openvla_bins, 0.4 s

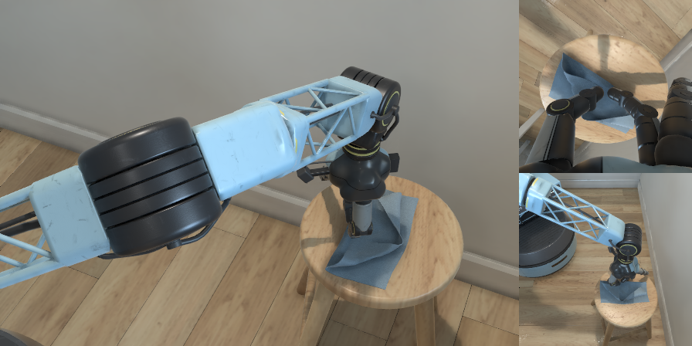R 166 84 1272, 3 70 71, -12 -71 70, 5, tips 0 -15 176, 30 116 165, 0 13 178, -30 123 159. Camera 1480, -3 -68 -73

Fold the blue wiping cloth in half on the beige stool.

129 131 132 128 130 129 11 128 128 128 128 130 126 128 128 128 128 128 128
